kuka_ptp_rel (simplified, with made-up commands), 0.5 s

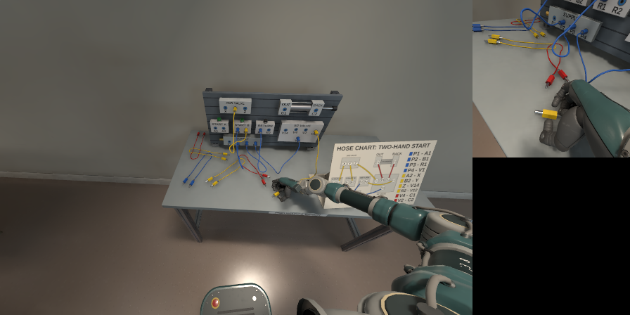R joints 39 63 -75 86 112 -21 -17, 494 -235 756, -13 43 -90, 96 28 0, 14, tips 18 26 106, 18 67 107, 6 43 74, -10 40 66, -22 39 59. Torso joints 731. Base. Head -5 48. Camera 130 -11 1451, 67 -6 -74, -9 -100 0

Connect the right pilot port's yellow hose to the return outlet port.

GRIP(5.5)
SET_thumb({thumb_x 0.0, thumb_y 1.5, thumb_z 0.0})
SET_index({index_x 0.7, index_y -5.2, index_z 0.5})
